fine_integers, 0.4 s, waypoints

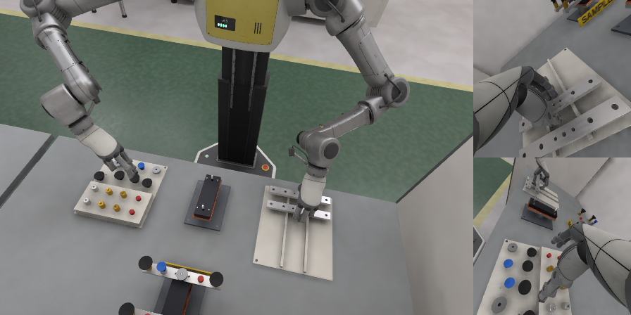R 540 -288 133, 0 0 -100, 37 93 0, 104, tips 9 -10 133, 26 112 135, 6 113 135, -11 43 72. L 514 302 31, 0 0 -100, -100 0 0, 36, tips 14 -24 134, 26 -76 136, 7 -77 135, -11 -44 71. Base. Camera 968 138 860, -59 -8 -80, -20 98 5
54019,-28841,13261,-5979,-30795,-28,10370,874,-1013,13301,2588,11224,13492,648,11276,13531,-1115,4331,7188,51412,30194,3107,22141,-22233,3,3582,1426,-2432,13406,2575,-7591,13555,713,-7677,13528,-1101,-4355,7106,0,0,0

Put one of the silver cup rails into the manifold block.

54009,-28834,13268,-5979,-30796,-18,10370,878,-985,13311,2589,11223,13493,654,11266,13535,-1117,4331,7182,51467,30257,3043,22141,-22234,3,2134,1557,-3022,13405,2575,-6708,13556,712,-6858,13526,-1101,-4336,7048,-2,9,2
